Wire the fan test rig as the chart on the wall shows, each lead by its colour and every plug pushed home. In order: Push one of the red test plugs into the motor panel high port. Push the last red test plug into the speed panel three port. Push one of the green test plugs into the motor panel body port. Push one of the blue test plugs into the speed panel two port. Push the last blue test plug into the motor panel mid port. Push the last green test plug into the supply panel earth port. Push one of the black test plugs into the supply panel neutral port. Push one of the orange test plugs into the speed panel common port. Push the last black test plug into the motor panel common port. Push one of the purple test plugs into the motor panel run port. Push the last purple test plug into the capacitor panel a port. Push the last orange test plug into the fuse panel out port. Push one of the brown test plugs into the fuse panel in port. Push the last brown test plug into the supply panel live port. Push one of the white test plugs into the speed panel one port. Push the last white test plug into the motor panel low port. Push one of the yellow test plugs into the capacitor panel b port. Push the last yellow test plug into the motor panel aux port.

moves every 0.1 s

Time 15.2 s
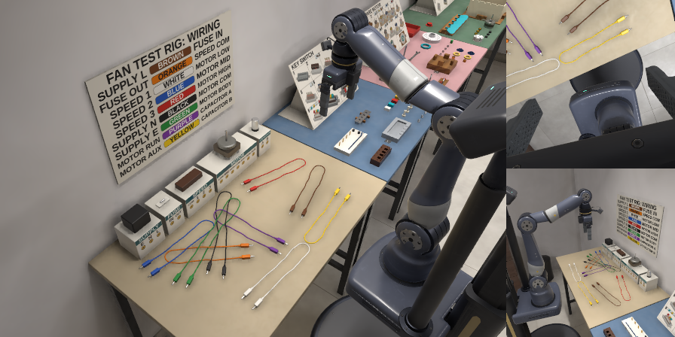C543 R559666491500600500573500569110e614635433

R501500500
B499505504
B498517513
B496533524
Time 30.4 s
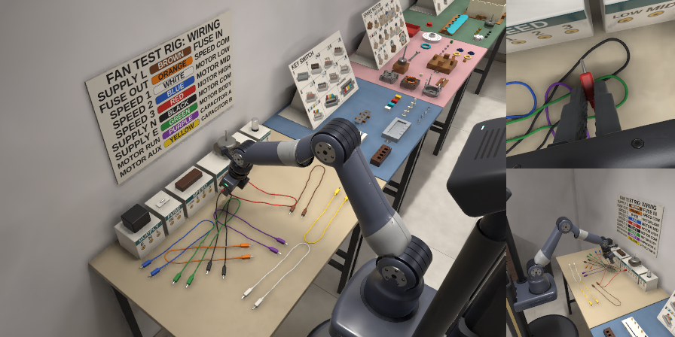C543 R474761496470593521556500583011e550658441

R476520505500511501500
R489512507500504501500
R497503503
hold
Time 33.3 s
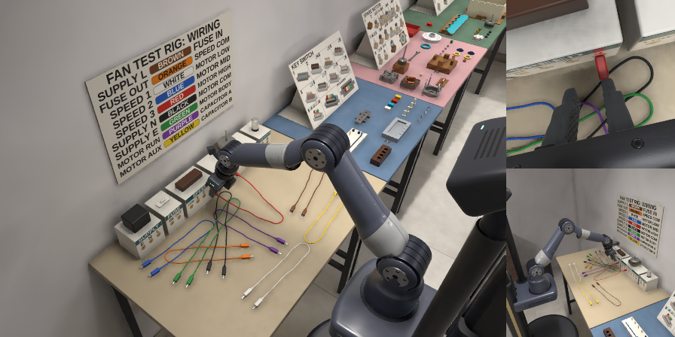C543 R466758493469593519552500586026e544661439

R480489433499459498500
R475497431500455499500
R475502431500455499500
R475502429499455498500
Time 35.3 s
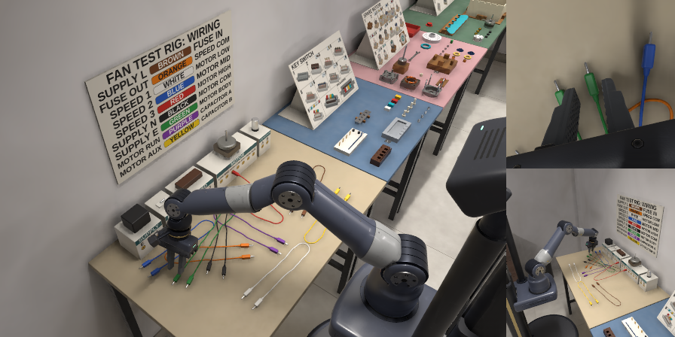C543 R442766422486595472411500546026e524674420

R502519500
R503523500500499500500
R502517499500499501500
R502510499
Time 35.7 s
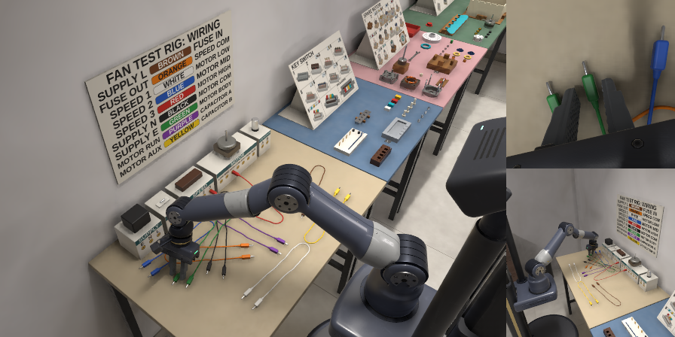C543 R442775422486595472410500545026e522678421

R501502500
hold
hold
R501499500500500500474
hold
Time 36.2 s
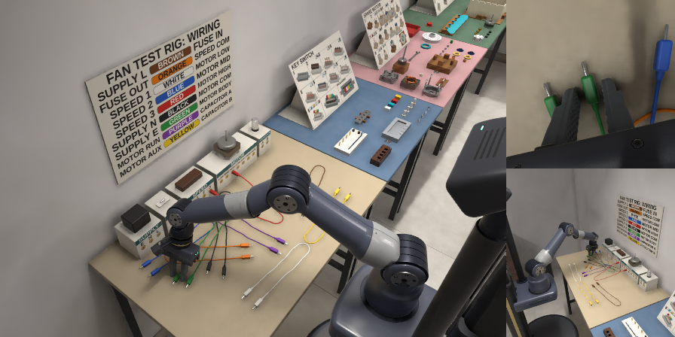C543 R442776422486595472410500545023e522678421

hold
R502498500
hold
hold
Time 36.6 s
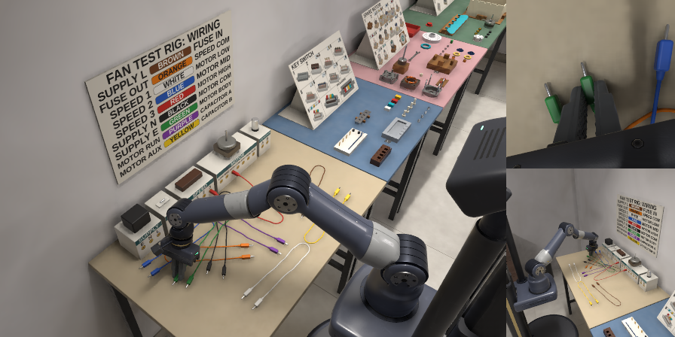C543 R442776422486595472410500544011e522678421

R501492501
R503479502
R505471505
R506471508
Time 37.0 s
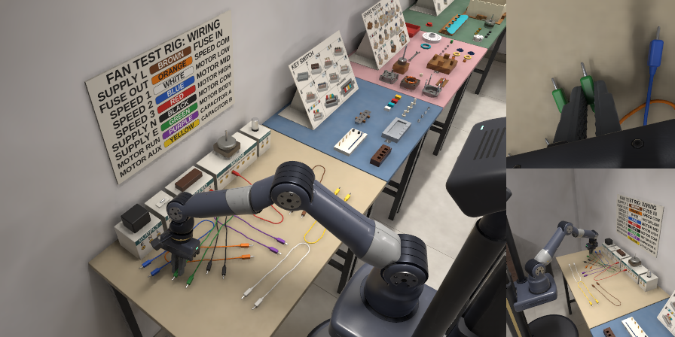C543 R443769423486595472410500545011e524674421

R505478507
R504489503
R502497501
hold
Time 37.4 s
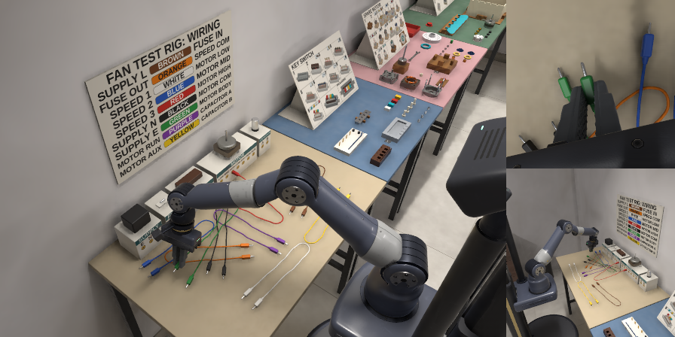C543 R444763425486595472410500544011e526672421

hold
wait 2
R508497512500505500500
R516495527500511500500
R526492543500519501500
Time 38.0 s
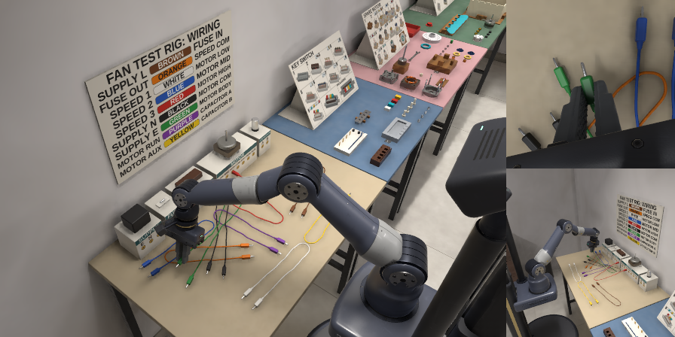C543 R447762430484595473414500552011e529669424

R532491551500525500500
R536489556500527500500
R536490558500528500500
R537490558500528500500
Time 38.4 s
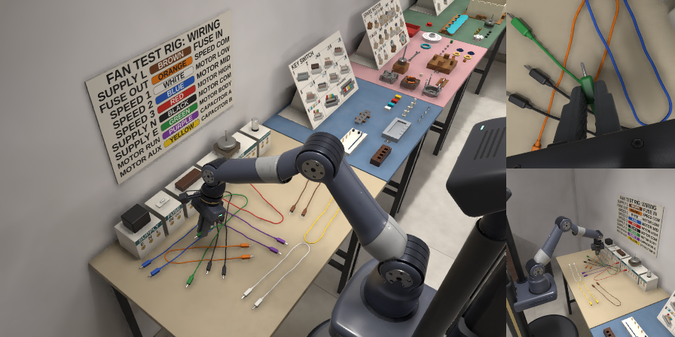C543 R461758454474595481441500580011e541660432

R537492558500528500500
R536493559501528499500
R535495559501528499500
R535497559500528500500
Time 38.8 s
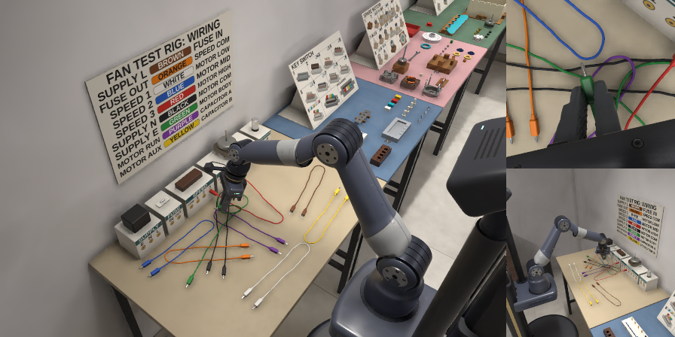C543 R476756479469595493479500598011e551656439

R536498559500528500500
R536500559501527500500
R535502560501527500500
R534503559500527500500
